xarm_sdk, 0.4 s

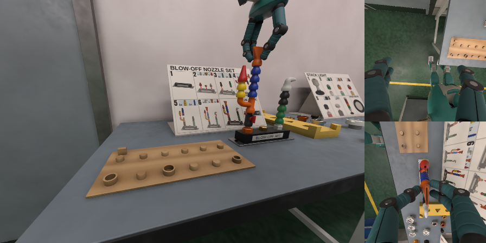R 483 -323 255, 4 0 -100, 100 0 4, 15, tips 0 -17 145, 12 16 147, -12 16 147. L 464 246 338, 0 0 -100, 0 -100 0, 126, tips 0 75 145, 12 -74 147, -12 -74 147. Base. Head -16 15. Camera 189 -25 166, 93 -26 -26, -27 -96 0
right.set_servo_cartesian([483.0, -322.7, 255.1, 177.8, -0.1, 89.9])
right.set_gripper_position(104)
right.move_thumb(0.0, -16.5, 144.8)
right.move_index(11.5, 15.9, 146.6)
right.move_middle(-11.5, 16.1, 147.0)
left.set_servo_cartesian([464.2, 245.5, 337.9, -179.9, 0.1, 0.0])
left.set_gripper_position(850)
left.move_thumb(0.0, 75.2, 145.4)
left.move_index(11.5, -74.1, 146.5)
left.move_middle(-11.5, -74.1, 146.5)
base.move(0.0, 0.0, 0.0)
head.move(-15.7, 14.9)

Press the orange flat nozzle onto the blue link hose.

right.set_servo_cartesian([459.3, -322.5, 297.9, 178.1, 0.1, 89.9])
right.set_gripper_position(248)
right.move_thumb(0.0, -28.1, 145.3)
right.move_index(11.5, 26.6, 146.1)
right.move_middle(-11.5, 26.8, 146.5)
left.set_servo_cartesian([464.1, 245.3, 338.1, -179.9, 0.1, 0.0])
base.move(0.0, 0.2, 0.0)
